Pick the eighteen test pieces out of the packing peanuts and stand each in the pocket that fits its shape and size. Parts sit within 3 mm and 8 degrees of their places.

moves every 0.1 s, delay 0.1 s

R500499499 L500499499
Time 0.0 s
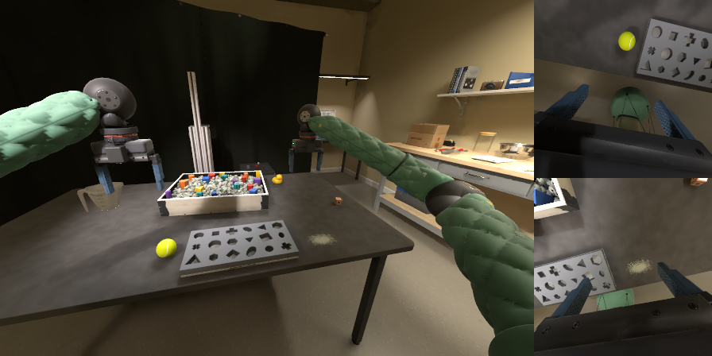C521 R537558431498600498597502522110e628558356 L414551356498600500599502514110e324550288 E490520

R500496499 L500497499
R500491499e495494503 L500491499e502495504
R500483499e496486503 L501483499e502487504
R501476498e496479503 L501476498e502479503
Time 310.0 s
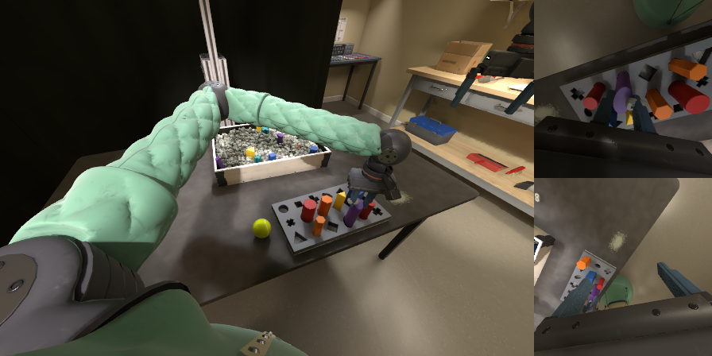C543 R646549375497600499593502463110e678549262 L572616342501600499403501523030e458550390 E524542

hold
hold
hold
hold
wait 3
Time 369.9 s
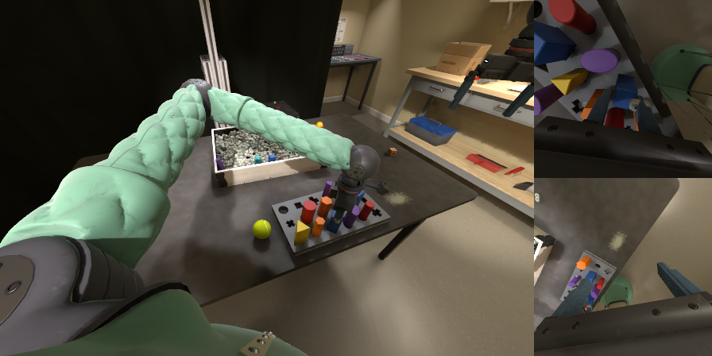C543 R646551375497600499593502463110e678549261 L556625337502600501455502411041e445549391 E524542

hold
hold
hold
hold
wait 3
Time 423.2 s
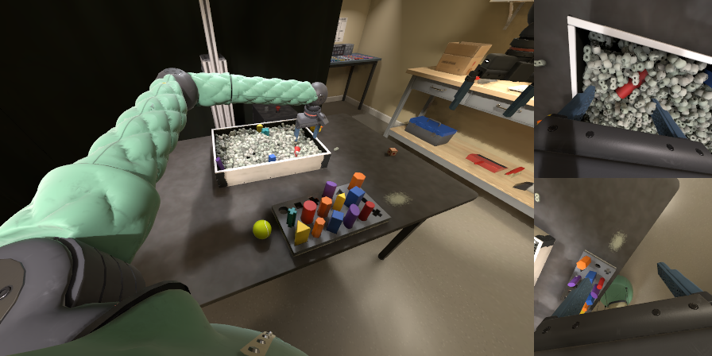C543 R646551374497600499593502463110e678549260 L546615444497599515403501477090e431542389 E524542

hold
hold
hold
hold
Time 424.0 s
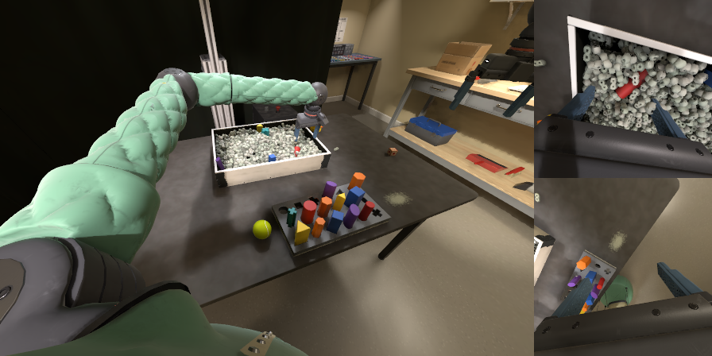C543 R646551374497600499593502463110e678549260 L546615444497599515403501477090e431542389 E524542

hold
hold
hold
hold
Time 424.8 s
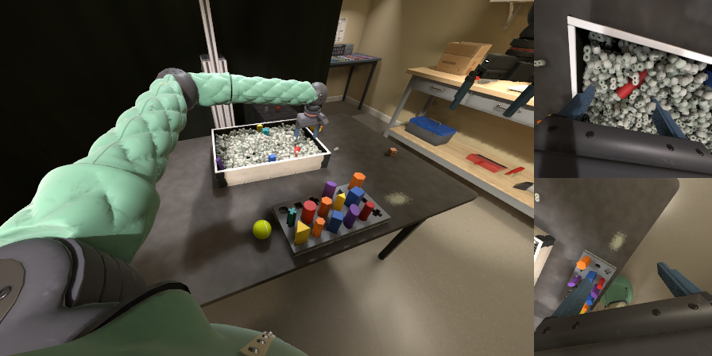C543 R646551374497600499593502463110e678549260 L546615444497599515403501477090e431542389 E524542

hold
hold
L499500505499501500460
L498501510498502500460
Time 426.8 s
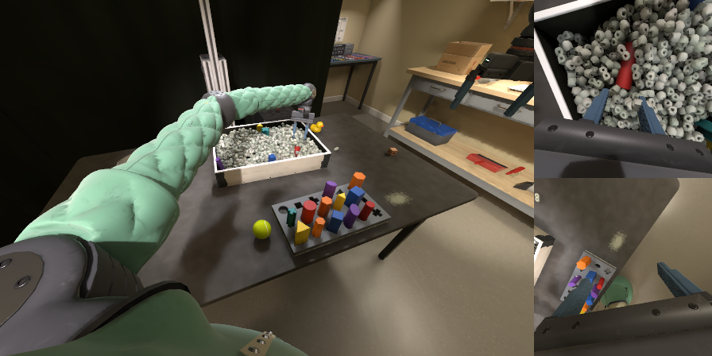C543 R646550374497600499593502463110e678549260 L543626462490593466405502532047e458557390 E524542

L495524489
L495521491e510516499
L496516492e511511499
L496514492
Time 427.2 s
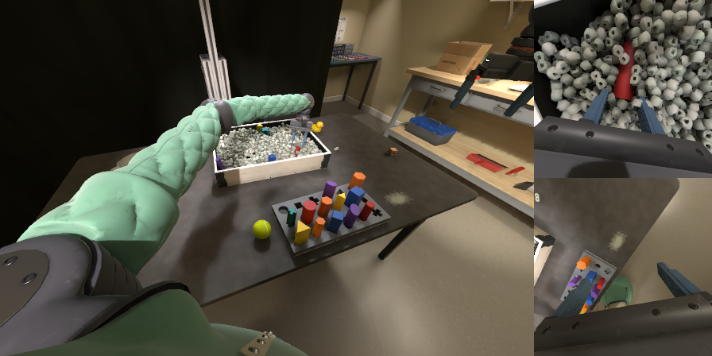C543 R646550374497600499593502463110e678549260 L541636458490593464406503535047e456563390 E524542

L497512493
L497510495
L498505497
L498501498
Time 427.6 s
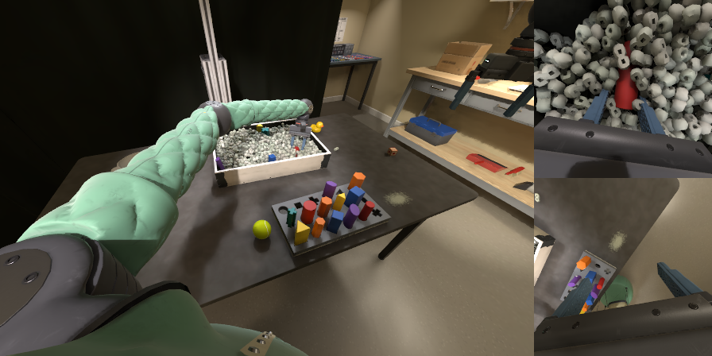C543 R646551374497600499593502463110e678549260 L541642456490593464406503535047e454565390 E524542

hold
L499498499500500500466
hold
hold
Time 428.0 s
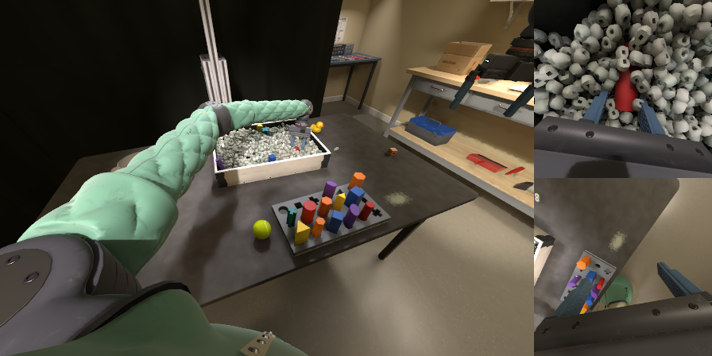C543 R646551374497600499593502463110e678549260 L541642456490593464406503535047e453565390 E524542

hold
hold
hold
hold
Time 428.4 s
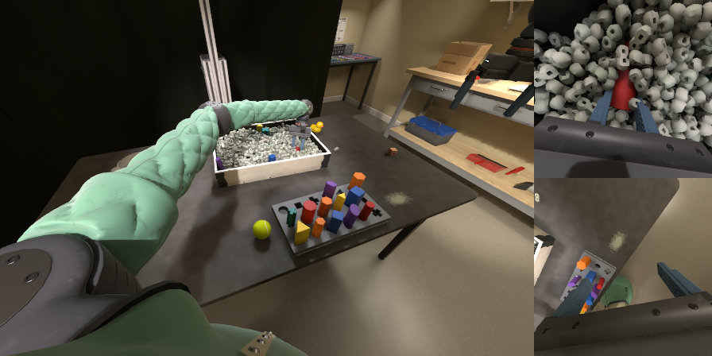C543 R646551374497600499593502463110e678549260 L541642456490593464406503535036e454565390 E524542

hold
hold
hold
hold
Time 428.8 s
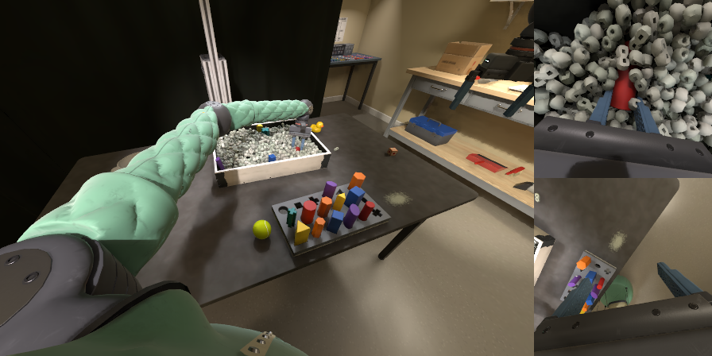C543 R646551374497600499593502463110e678549260 L541642456490593464406503535036e454565390 E524542

L499493500
L499486501
L500476504
L501470506502500499500
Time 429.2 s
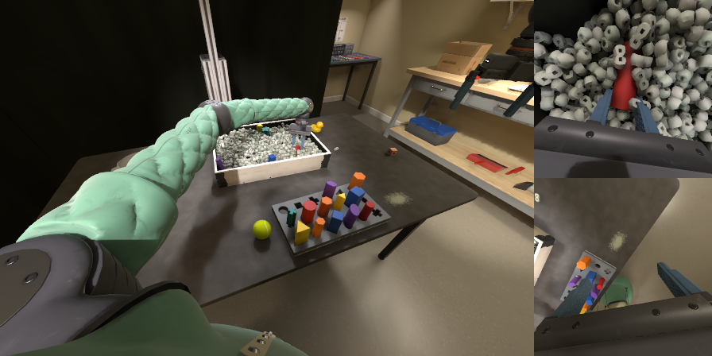C543 R646551374497600499593502463110e678549260 L541639457490593465406503535036e454564390 E524542

L501467506508500498500e504484501
L500468504514500495500
L499470502519500493500
L498472500522500492500
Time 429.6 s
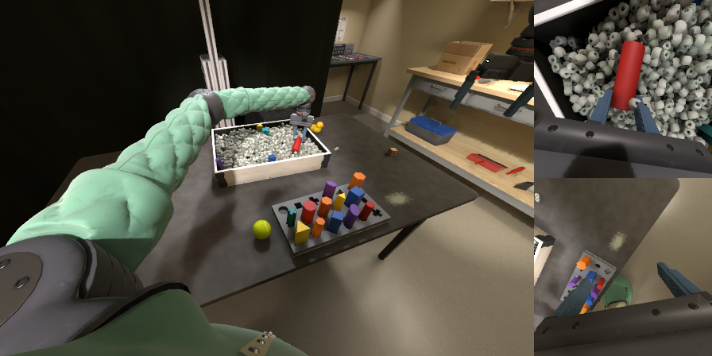C543 R646551374497600499593503463110e678549260 L541626459494597478406502535036e448556390 E524542

L498474497524500492500e465483498
L498474495526500491500
L497474492527500491500
L495474490527500490500
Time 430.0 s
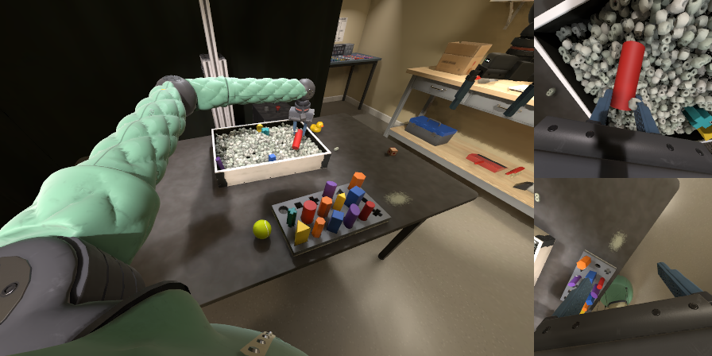C543 R646550374497600499593502463110e678549260 L541615458506599514407500536036e429547389 E524542

L494475488528500490500
L494477485529500490500
L494479482530500490500e470499492
L494481480530500490500
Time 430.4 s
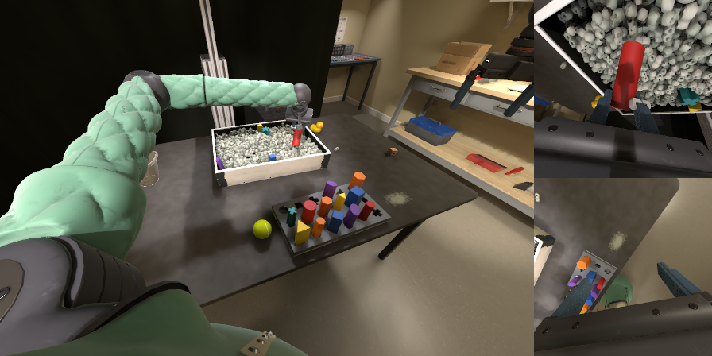C543 R646550374497600499593502463110e679549261 L539605453519583552406499535036e411543386 E524542

L494483480528500491500
L495484483523500492500
L496486489516500494500
L497488493510500497500
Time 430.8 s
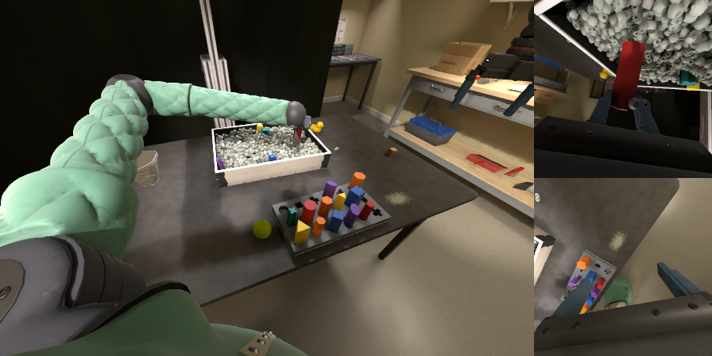C543 R647550375497600499593502463110e679549261 L537598445528556578406498535036e400545383 E524542

hold
hold
L500498499
hold
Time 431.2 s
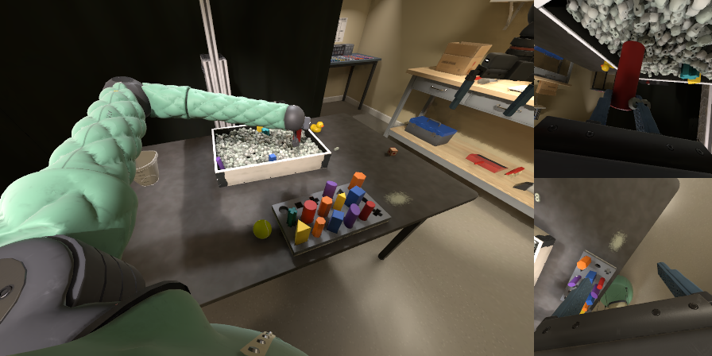C543 R647550375497600499593502463110e678549261 L537596444529551581406498535036e398546382 E524542

hold
hold
hold
hold
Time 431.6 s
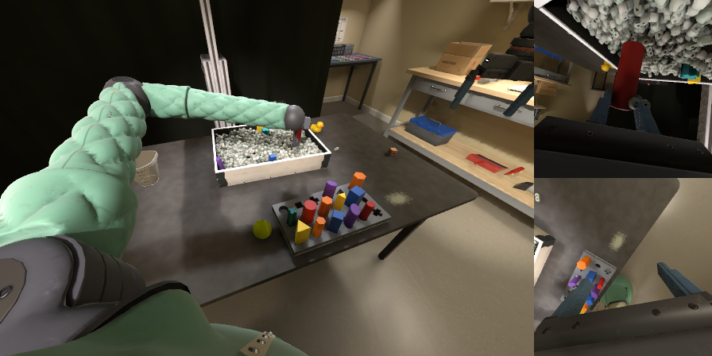C543 R647550375497600499593502463110e679549261 L537596444529551581406498535036e398546382 E524542

hold
hold
hold
hold
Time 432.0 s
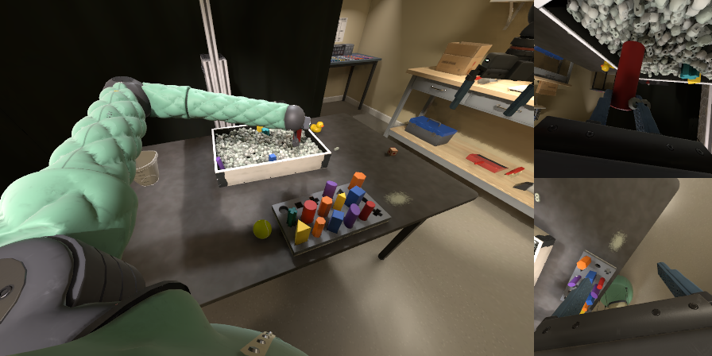C543 R647550375497600499593502463110e678549261 L537596444529551581406498535036e398546382 E524542

hold
hold
hold
hold
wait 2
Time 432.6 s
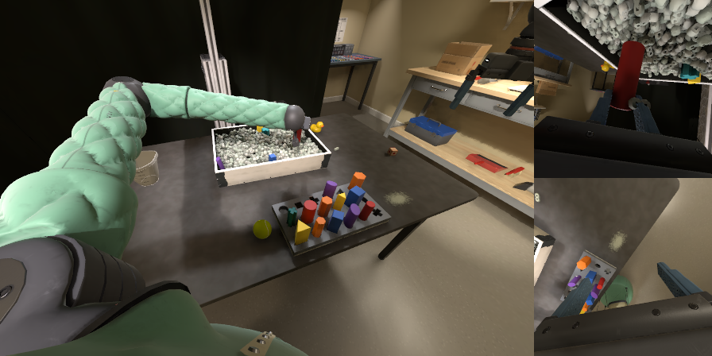C543 R647550375497600499593502463110e678549261 L537596444529551581406498535036e398546382 E524542

hold
hold
hold
hold
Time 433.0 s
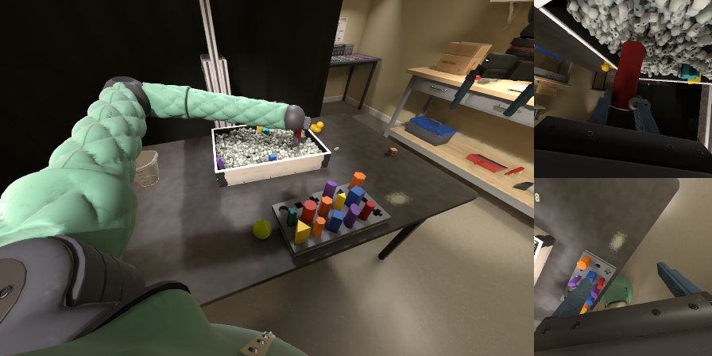C543 R647550375497600499593502463110e678549261 L537596444529551581406498535036e398546382 E524542

hold
hold
hold
hold
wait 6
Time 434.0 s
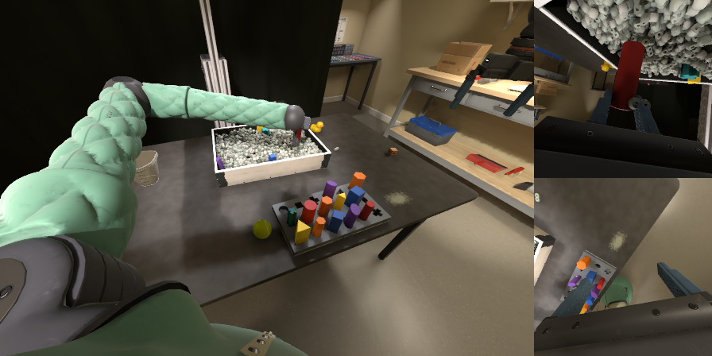C543 R647550375497600499593502463110e678549261 L537596444529551581406498535036e398546382 E524542

hold
hold
hold
hold
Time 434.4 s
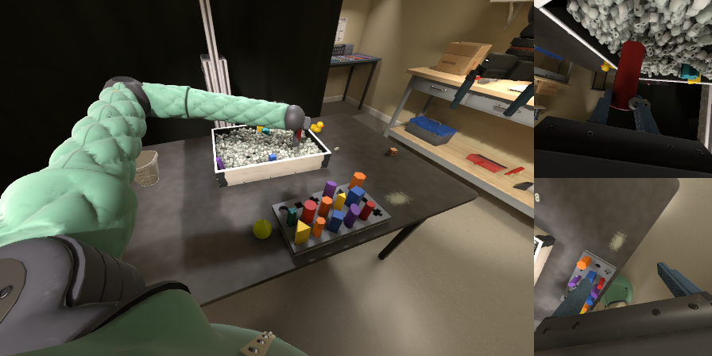C543 R647550375497600499593502463110e679549261 L537596444529551581406498535036e398546382 E524542

hold
hold
hold
hold
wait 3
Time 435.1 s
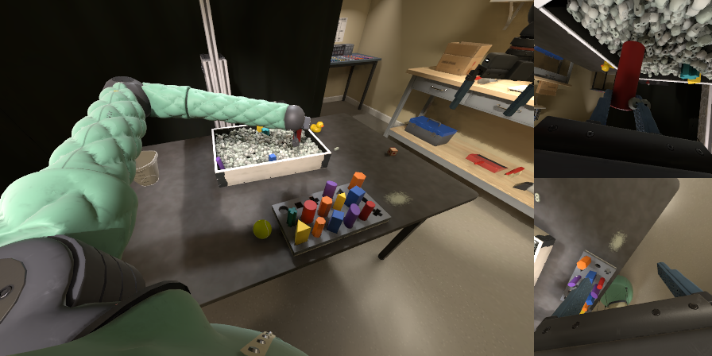C543 R647550375497600499593502463110e678549261 L537596444529551581406498535036e398546382 E524542

hold
hold
hold
hold
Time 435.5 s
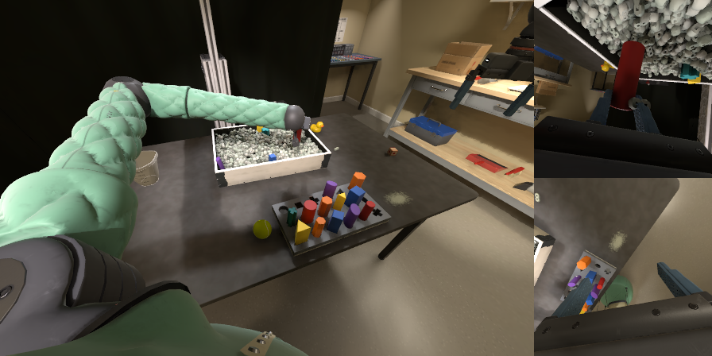C543 R647550375497600499593502463110e678549261 L537596444529551581406498535036e398546382 E524542

hold
hold
hold
hold
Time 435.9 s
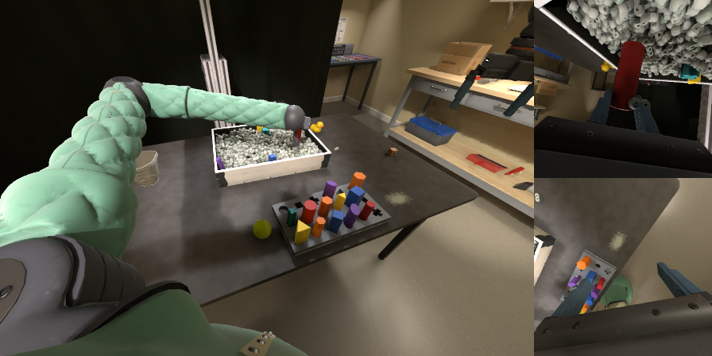C543 R647550375497600499593502463110e678549261 L537596444529551581406498535036e398546382 E524542

hold
hold
hold
hold
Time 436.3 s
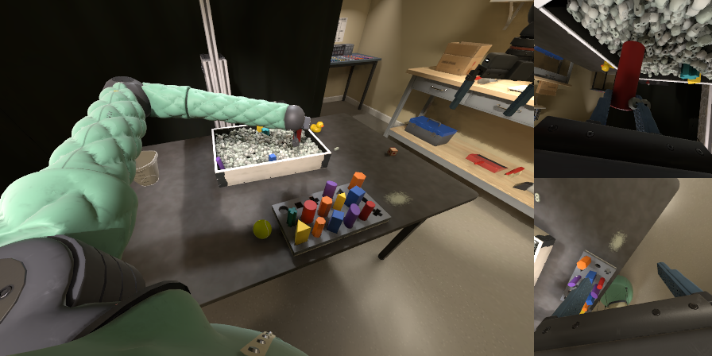C543 R647550375497600499593502463110e678549261 L537596444529551581406498535036e398546382 E524542

hold
hold
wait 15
L497498491500500499500
L493497482497498498500
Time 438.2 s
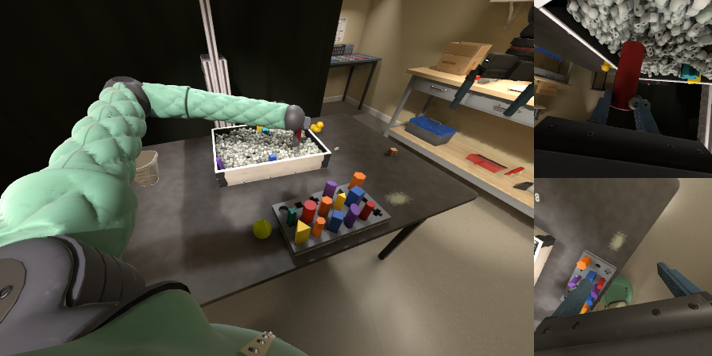C543 R647550375497600499593502463110e678549261 L537596444529551581406498535036e398546382 E524542

L487497475490492496500
L483498471482485494500
L481501474478480493500e506498502
L482502480477478494500e507498503
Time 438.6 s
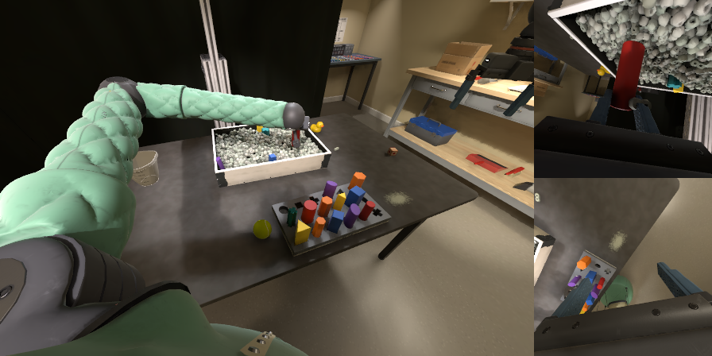C543 R647550375497600499593502463110e679549261 L532595435523560576403507524036e396546381 E524542

L483504484478476495500e513499505
L483505484479475496500e513503505
L483505482480473497500e514503505
L483505480482472499500e516505506
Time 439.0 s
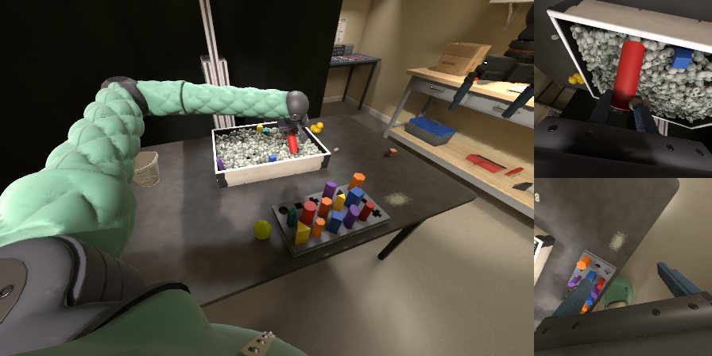C543 R647551375497600499593502463110e679550261 L525598428506580559402517487036e397545382 E524542

L483503476484471501500e519504507
L483503474485471503500e519504507
L483504470486470505500e518503506
L485503468487469506500e521495506
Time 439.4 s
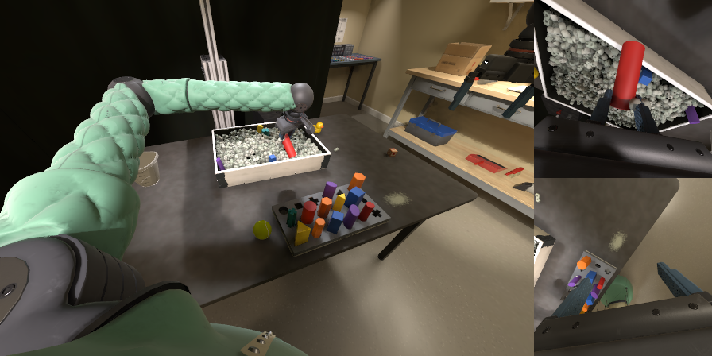C543 R647551375497600499593502463110e679550261 L517601419486592537416509447036e401546383 E524542

L488502468489470508500e523478505
L490500468491470510500e527463504
L491501465492470513500e533457503
L493498466494470514500e538454501
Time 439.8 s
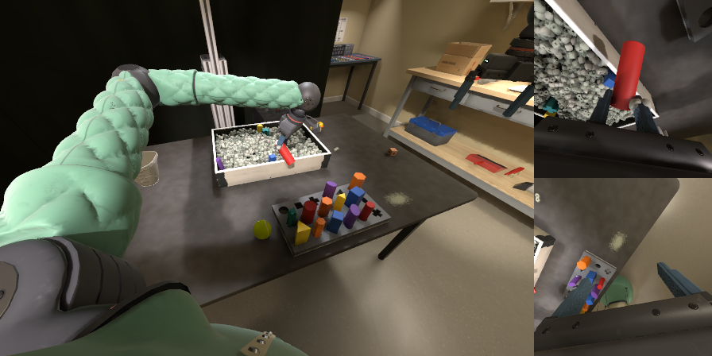C543 R646551375497600499593502463110e679549261 L512602405465593512446491416036e408537384 E524542

L497496467495471515500e544452499
L499496466497471517500e546460499
L502496467498473519500e544480502
L504498467499474521500e543496505
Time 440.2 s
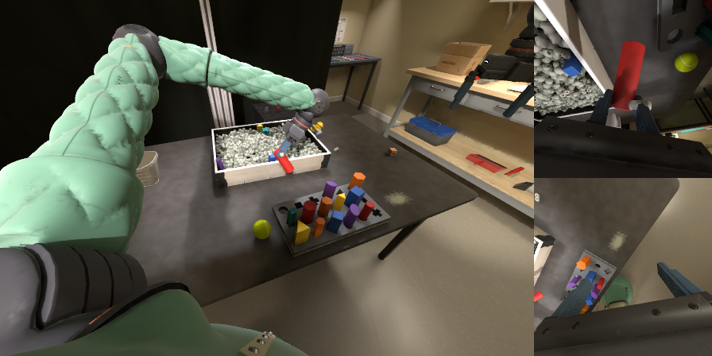C543 R646551375497600499593502463110e678549261 L510602391446583487488477403036e421517383 E524542

L506500468500475523500e544503506
L507501468501477524500e545504505
L508503465502480525500e547505504
L509506461502482525500e548504502
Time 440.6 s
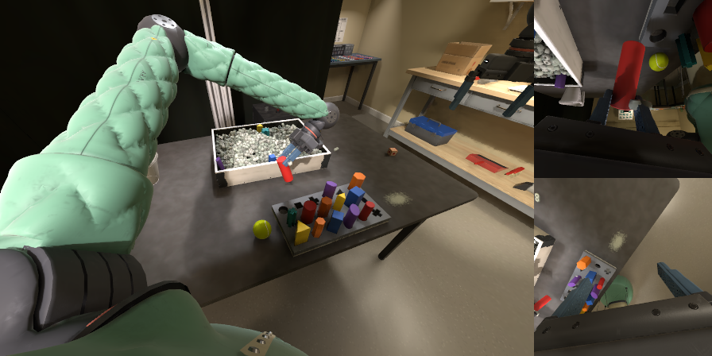C543 R646551375497600499593502463110e678549261 L513601377430563465529481406036e437514384 E524542

L505512456502486521500
L500516456502490514500
L496520467501495507500e511525507
L495522481
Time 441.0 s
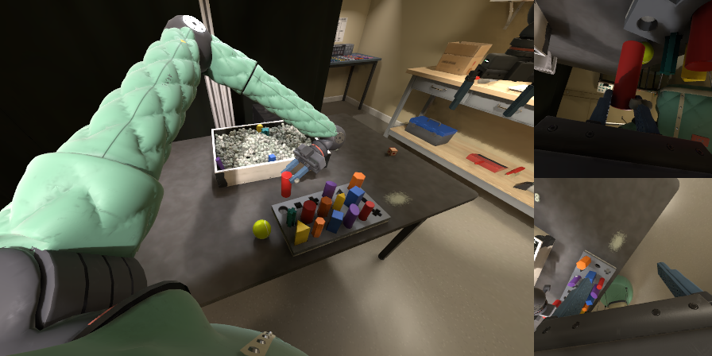C543 R646551375497600499593503463110e678549261 L516606360423542452552496414036e450515385 E524542

L495522491
L498517497
L500510499
hold
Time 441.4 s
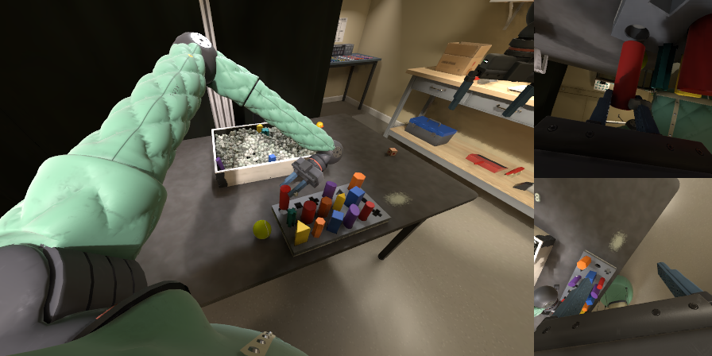C543 R646551375497600499593502463110e678549261 L515615355423540451553497415036e452523387 E524542

hold
hold
hold
hold
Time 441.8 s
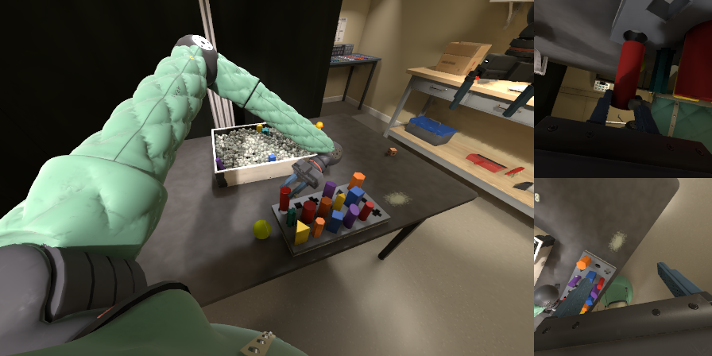C543 R646551375497600499593503463110e678549261 L515616355423541451553497415036e451524387 E524542

hold
hold
hold
hold
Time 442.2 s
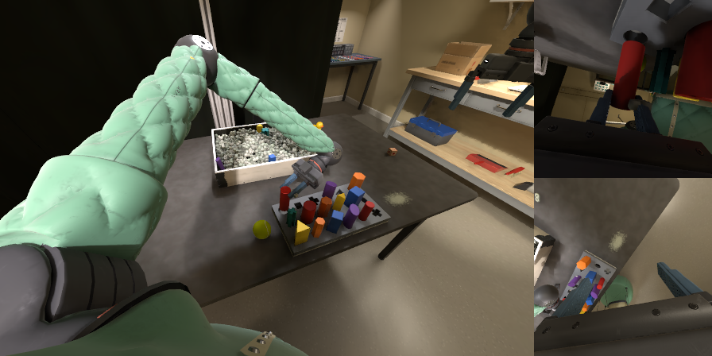C543 R646551375497600499593502463110e678549261 L515616355423541451553497415036e452524387 E524542

hold
hold
hold
hold
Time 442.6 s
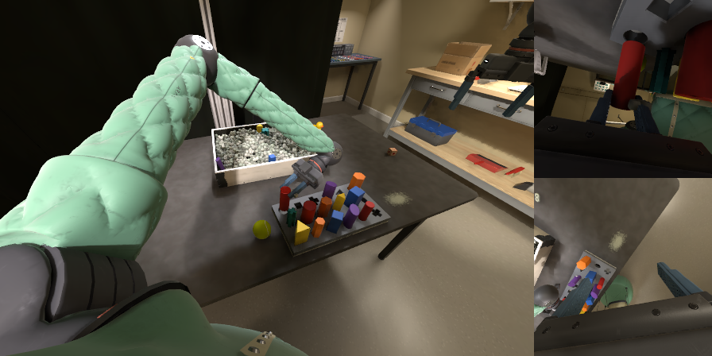C543 R646551375497600499593502463110e678549261 L515616355423541451553497415036e452524387 E524542

hold
hold
hold
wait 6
L498500499
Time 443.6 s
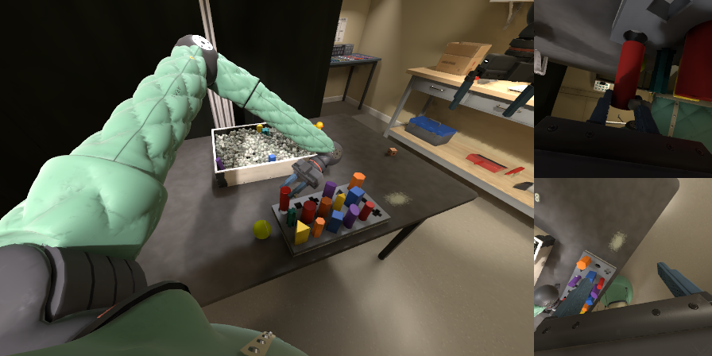C543 R646551375497600499593502463110e678549261 L515616355423541451553497415036e452524387 E524542

L498501499
L498502499
L499503499
L499504499
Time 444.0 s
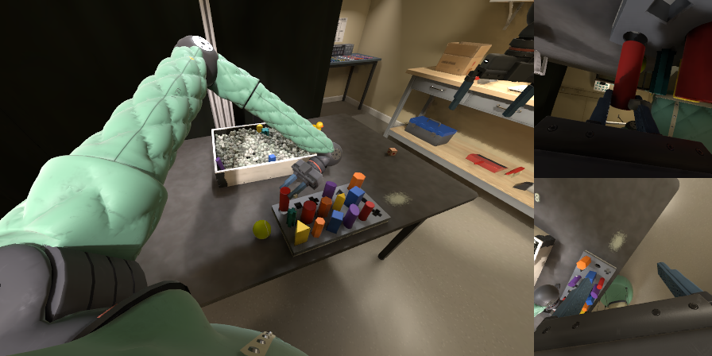C543 R646551375497600499593502463110e678549261 L515617355423541451553497415036e451524387 E524542

L499505499
L499505500
L499505500
L499504499
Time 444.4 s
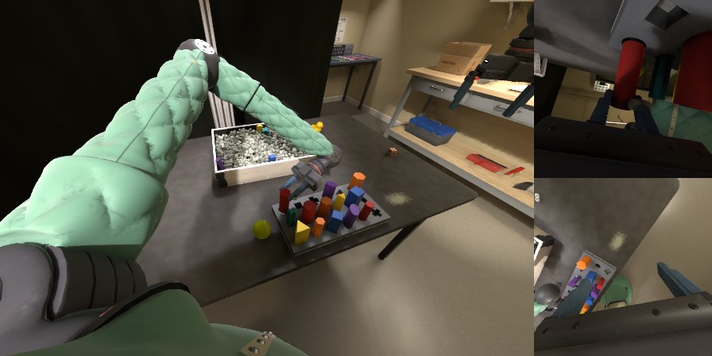C543 R646551375497600499593502463110e678549261 L515620355423541451553497415036e452526387 E524542

L499504499
L499505499500500500500
L499505499
L499505499
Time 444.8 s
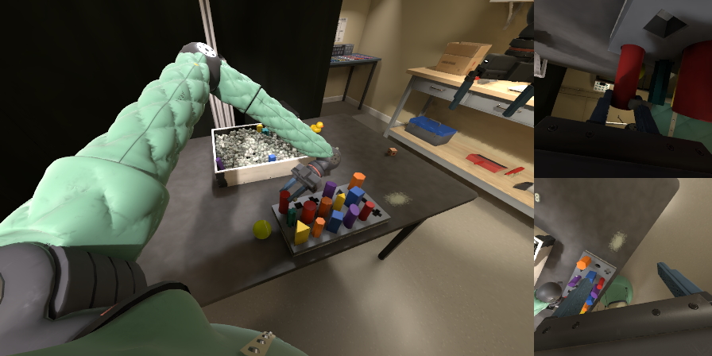C543 R646551375497600499593502463110e678549261 L515622355423540451553498415036e453528388 E524542

L499505499e507507501
L499504499e507507501
L499504499e506508501
L499503500e506508501
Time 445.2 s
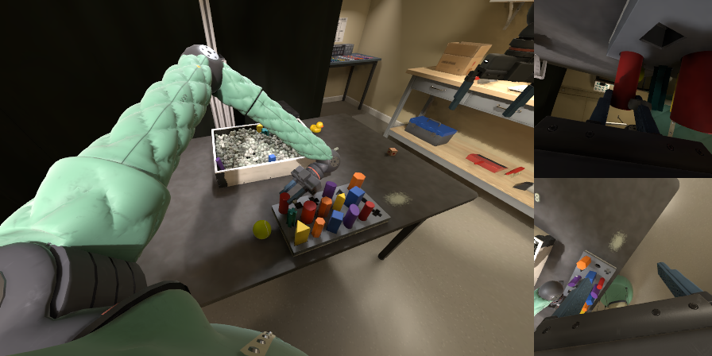C543 R646551375497600499593502463110e678549261 L515624355423540451553498415036e454529388 E524542

L499501500500500500514
L499500499500500500508
hold
hold
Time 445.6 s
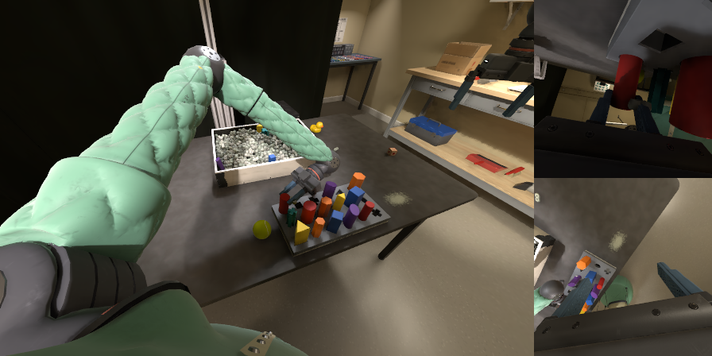C543 R646551375497600499593502463110e678549261 L515625355422540451553498415039e455529388 E524542

hold
hold
hold
hold
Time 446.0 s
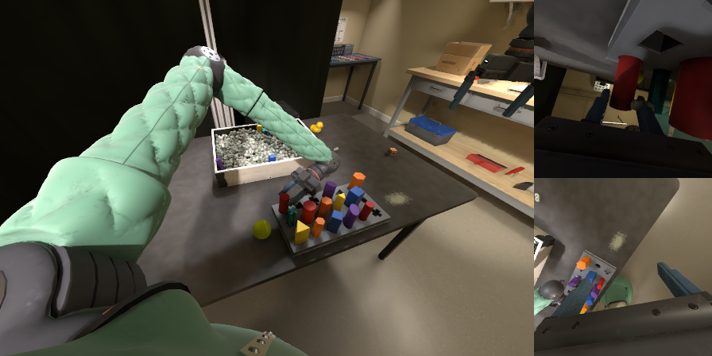C543 R646551375497600499593502463110e678549261 L515626355423540451553498415044e455529388 E524542

hold
hold
hold
hold
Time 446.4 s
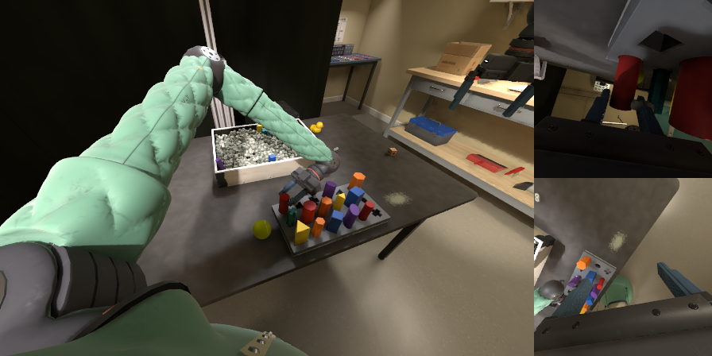C543 R646551375497600499593502463110e678549261 L515626355423540451553498415044e455529388 E524542

hold
hold
hold
hold
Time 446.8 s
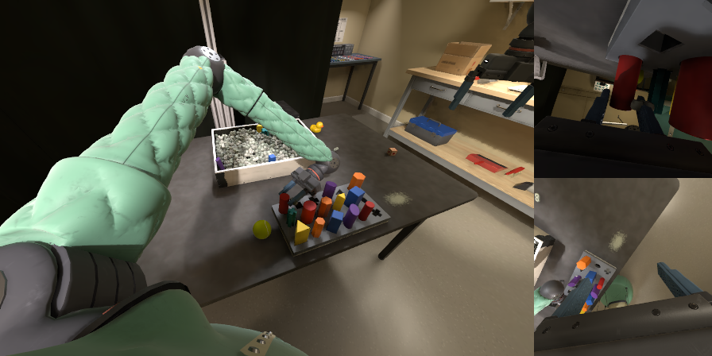C543 R646551375497600499593502463110e678549261 L515626355423540451553498415044e455529388 E524542

hold
hold
hold
hold
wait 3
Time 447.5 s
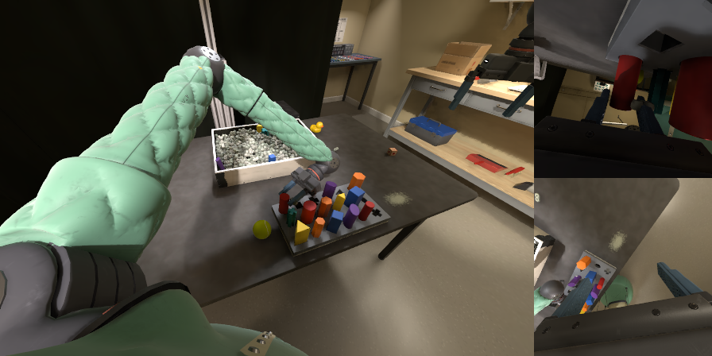C543 R646551375497600499593502463110e678549261 L515626355423540451553498415044e455529388 E524542

hold
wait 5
L499491500
L499481500
L498467502500500499500
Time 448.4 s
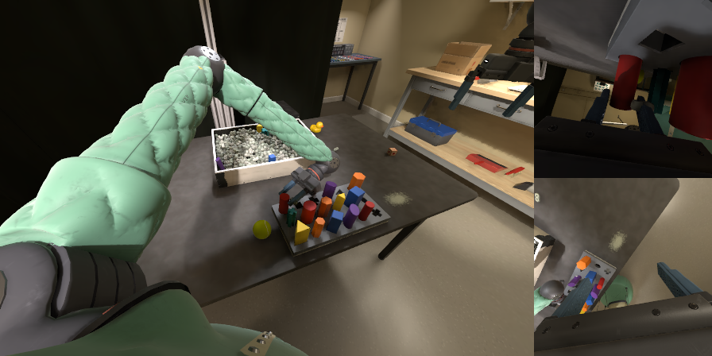C543 R646551375497600499593502463110e678549261 L515625355423540451553498415044e454529388 E524542

L495459507501500498496e490478495
L492463524504500492500
L489477539507501485500
L489490546511502479500
